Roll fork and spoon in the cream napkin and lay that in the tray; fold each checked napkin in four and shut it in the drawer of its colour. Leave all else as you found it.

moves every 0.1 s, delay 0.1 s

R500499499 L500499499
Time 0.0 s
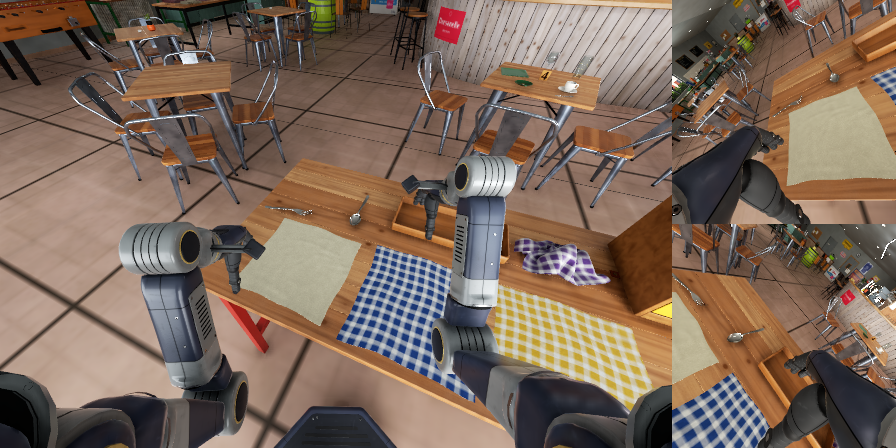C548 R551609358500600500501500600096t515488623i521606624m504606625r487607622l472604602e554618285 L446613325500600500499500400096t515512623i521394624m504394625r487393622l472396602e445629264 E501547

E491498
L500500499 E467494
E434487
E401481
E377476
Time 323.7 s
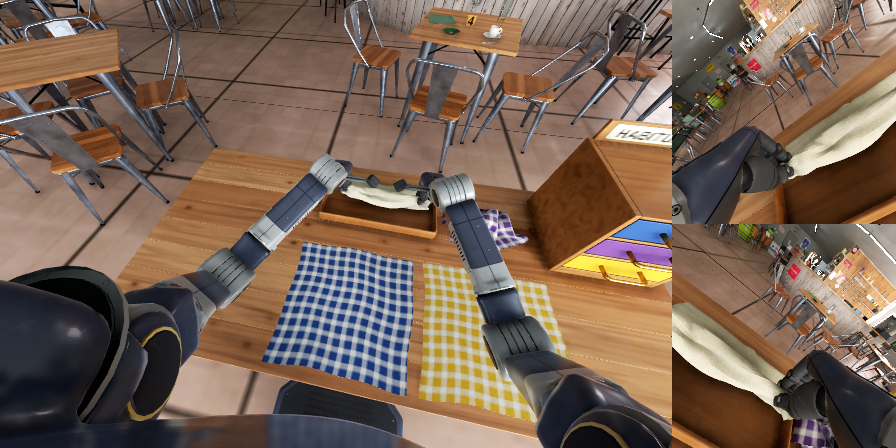C555 R560639373503599515519484597000t516541625i522552626m504549626r487546622l472549610e575616268 L502639384503599515481515403000t518451624i526441628m506457623r488453622l473451610e441614298 E512554

R498491490501500500500 L498492491502500500500
R498491490502500500500 L498492491
R498491490502500500500 L498491490501500500500
R498491490502500499500 L498490490502500500500
R498491491 L497491490502500499500e495502496
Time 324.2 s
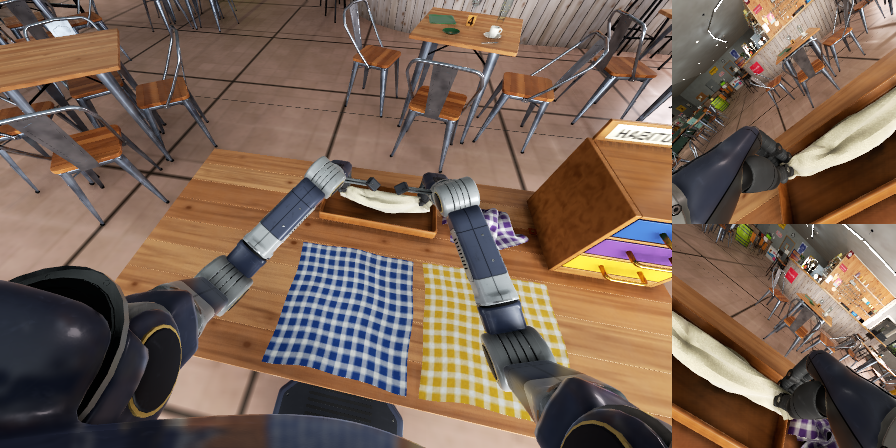C555 R559634368504598519519481596000t516541625i522552626m504549626r487546622l472549610e575619264 L501635380503598518481519404000t518451624i526441628m506457623r488453622l473451610e440616295 E512554

R498491492501500500500 L497492491502500499500
R498492492502500500500 L498492493
R499493492 L499492494501500500500
R499492493502500499500 L499491494502500500500
R499491494 L498492494502500500500
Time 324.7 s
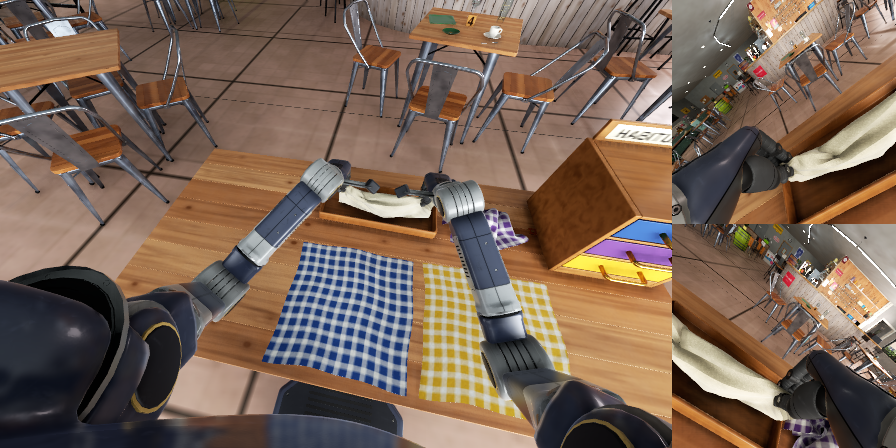C555 R558630365505598522519478596000t516541625i522552626m504549626r487546622l472549610e574620261 L501630376504598521481522404000t518451624i526441628m506457623r488453622l473451610e438617293 E512554

R498492494502500500500 L498491494502500500500
R498491495 L499491494502500499500
R499491495502500500500 L500491494
R499491495 L499492494502500500500
R500492495502500499500 L499492495502500500500
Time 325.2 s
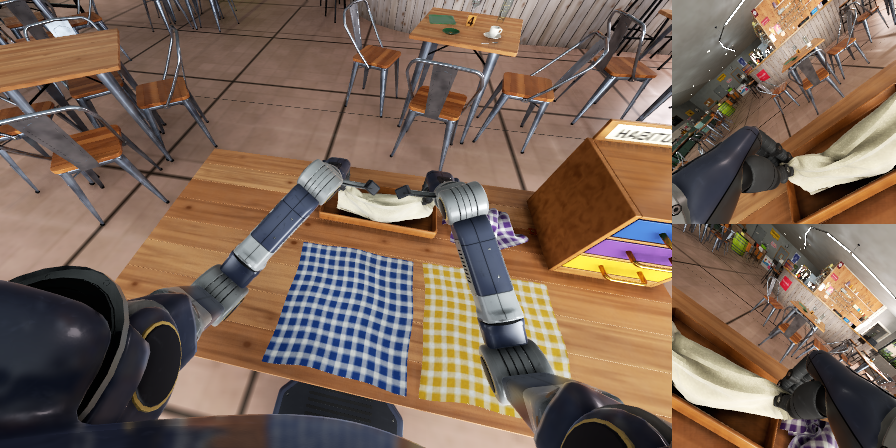C555 R557626363504597525519475595000t516541625i522552626m504549626r487546622l472549610e574621260 L500626374505597525481525405000t518451624i526441628m506457623r488453622l473451610e438618291 E512554

R500492495 L499493495
R499494496501500500500 L499493496501500500500
R499495496501500500500 L499494497
R499496497 L499496497501500499500
hold
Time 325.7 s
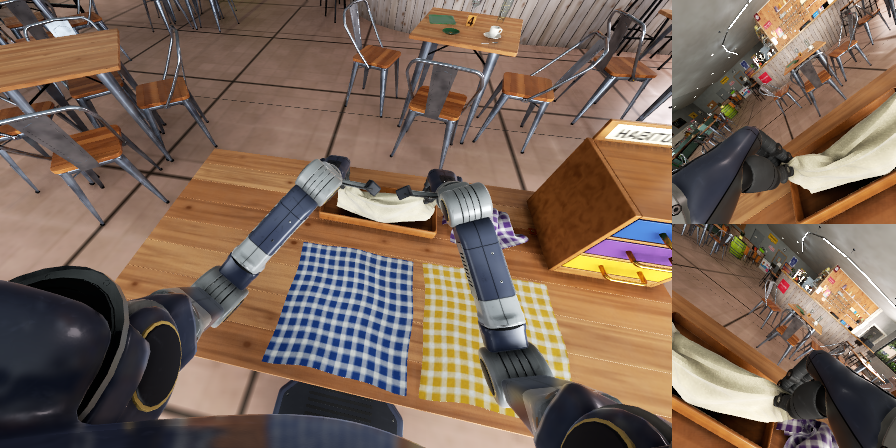C555 R557623361505596527519473594000t516541625i522552626m504549626r487546622l472549610e574621259 L500623372505596527481527406000t518451624i526441628m506457623r488453622l473451610e438619291 E512554

hold
hold
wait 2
R500499498
hold
hold
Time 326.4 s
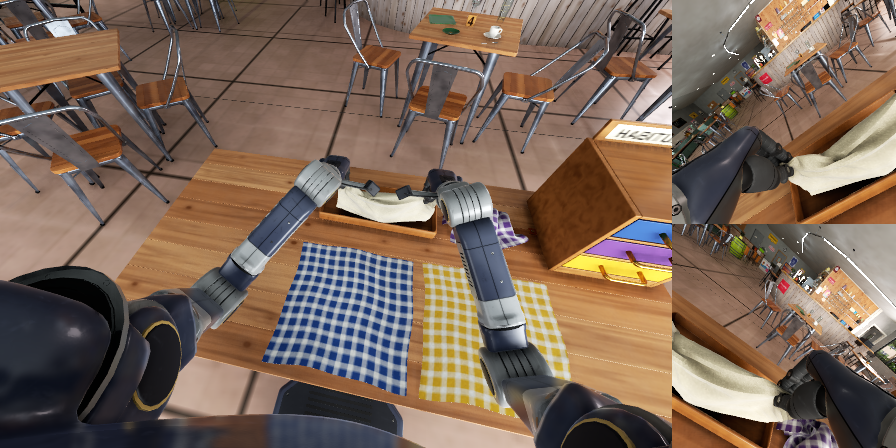C555 R557623361505596527519473594000t516541625i522552626m504549626r487546622l472549610e574621259 L500623372506596527481527406000t518451624i526441628m506457623r488453622l473451610e437619291 E512554

hold
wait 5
R500496501501500500500 L500496500501500500500
R501494502 L500493502
R501492503501500500500 L500491503501500500500
R501491503502500499500 L500491503501500500500
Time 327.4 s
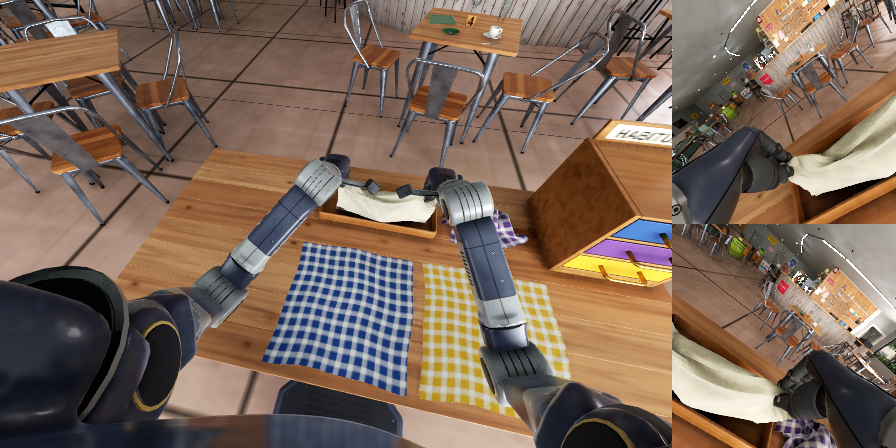C555 R557621362505596527519472594000t516541625i522552626m504549626r487546622l472549610e574621261 L500621373506596528481528406000t518451624i526441628m506457623r488453622l473451610e438618292 E512554

R501489503 L501490504502500500500
R501489504502500500500 L501489504502500499500
R501489505502500500500 L501488504502500499500
R501488505502500500500e506493508 L501487504502500500500
R501488505502500500500e507493508 L500488505502500500500
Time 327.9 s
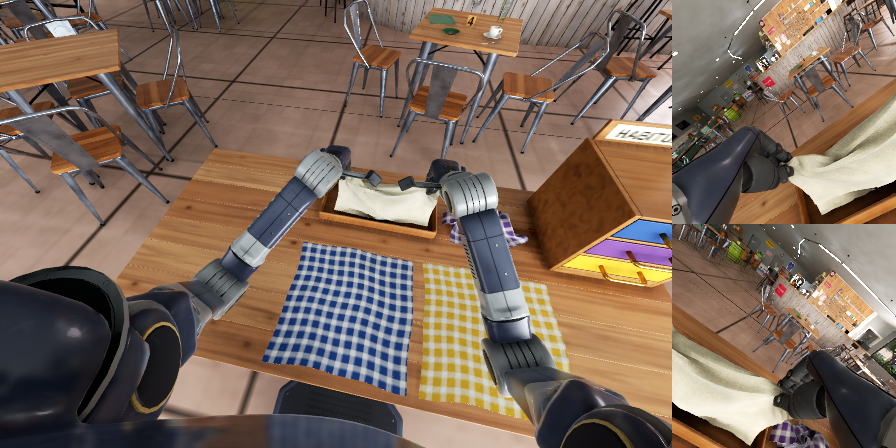C555 R558616365506595531518469593000t516541625i522552626m504549626r487546622l472549610e576618264 L501616376506595530481531407000t518451624i526441628m506457623r488453622l473451610e438615296 E512554

R502488505502500499500 L500489505502500499500
R501489505502500499500 L501489506502500499500
R501489506502500500500 L502489506502500500500
R501490508502500500500 L502490507502500500500
R502490509502500499500 L502490509502500499500
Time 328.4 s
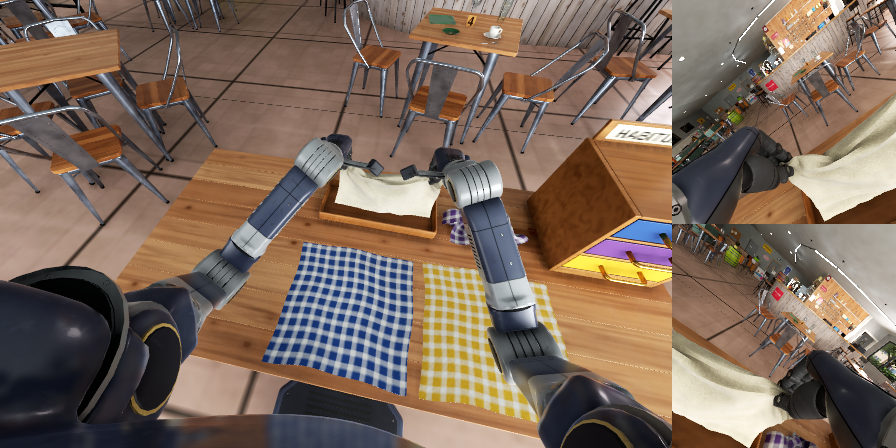C555 R559610368506594534518466592000t516541625i522552626m504549626r487546622l472549610e578615268 L501610380507594534481534408000t518451624i526441628m506457623r488453622l473451610e439613299 E512554

R503489511502500499500 L502490511502500499500
R503489512502500500500 L502489512502500500500e500490512
R503490513503500500500 L502489513503500500500e500489512
R502490514 L502490514503500499500
R502490513502500499500 L503491513502500499500
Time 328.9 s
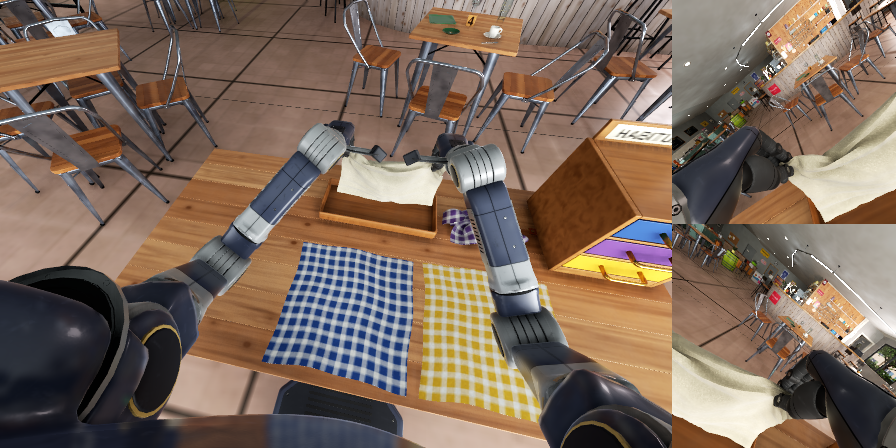C555 R560605376507593537518462591000t516541625i522552626m504549626r487546622l472549610e579611274 L503605387507592537482538409000t518451624i526441628m506457623r488453622l473451610e439608305 E512554

R503492512502500499500 L502492512502500499500
R503494509502500500500 L502492510
R501494506502500500500 L501494506
R500497502 L500496503501500500500
L500498500
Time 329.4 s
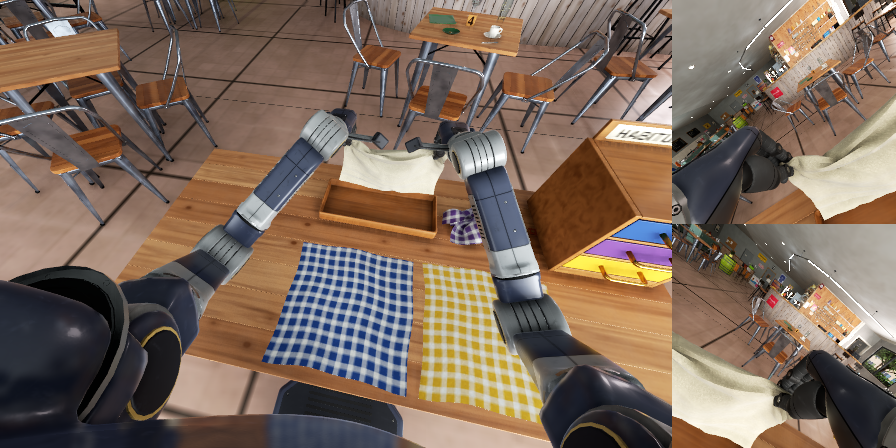C555 R561602381508591540518460590000t516541625i522552626m504549626r487546622l472549610e579608277 L504602393508592539482540410000t518451624i526441628m506457623r488453622l473451610e440605308 E512554

R500499499
hold
hold
hold
hold
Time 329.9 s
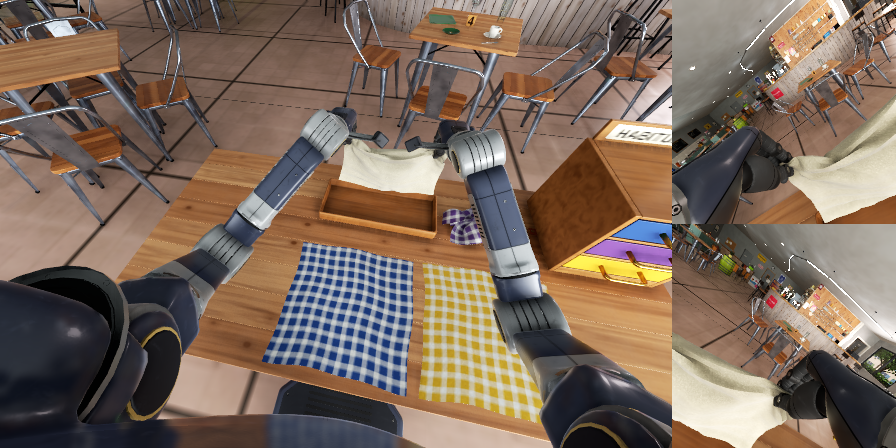C555 R561602382508591540518459590000t516541625i522552626m504549626r487546622l472549610e579608277 L504602393508591540482540410000t518451624i526441628m506457623r488453622l473451610e441605308 E512554

hold
hold
hold
hold
hold
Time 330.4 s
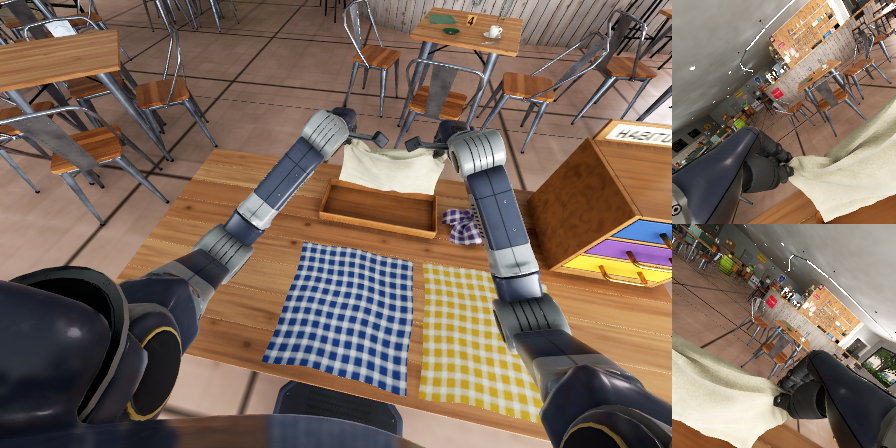C555 R561602382508591540518459590000t516541625i522552626m504549626r487546622l472549610e579608277 L504602393508591540482540410000t518451624i526441628m506457623r488453622l473451610e441605307 E512554

hold
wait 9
B498503500
B494508500
B489515500
B484522500
